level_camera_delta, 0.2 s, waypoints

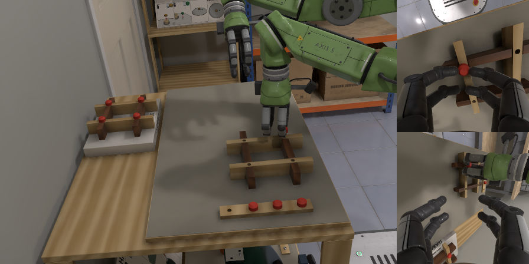R 67 423 982, 1 71 -71, 0 -71 -71, 57, tips 18 -37 146, 18 37 146, -18 37 147, -18 -37 147. L 137 542 836, 0 100 0, -27 0 -96, 15, tips 18 16 131, 18 -15 131, -18 -12 130, -18 13 130. Base. Camera 606, -6 53 85, 99 11 0

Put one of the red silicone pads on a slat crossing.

R500500500500500500501t500500500i500500500m500500500r500499500 L500501499500500500485t500499499i500503499m500499500r500501500 B500500500
